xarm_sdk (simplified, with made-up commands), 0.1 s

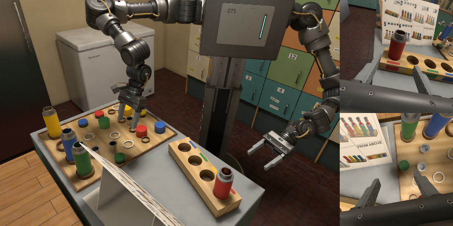R 460 -448 984, 31 -21 -93, -56 -83 0, 74. L 543 71 931, 51 -77 -37, -83 -56 0, 74. Base. Camera 1185 -211 1550, -82 -7 -57, -11 99 3
right.set_servo_cartesian([460.5, -448.0, 984.1, -179.9, -21.8, -34.0])
right.set_gripper_position(570)
left.set_servo_cartesian([543.4, 71.1, 930.8, -180.0, -68.0, -56.3])
left.set_gripper_position(572)
base.move(0.0, 0.0, 0.0)

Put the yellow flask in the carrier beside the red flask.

right.set_servo_cartesian([440.7, -507.5, 981.8, -180.0, -22.5, -35.0])
left.set_servo_cartesian([543.6, 71.5, 930.8, -179.9, -68.0, -56.3])
base.move(-0.2, 0.0, 0.0)
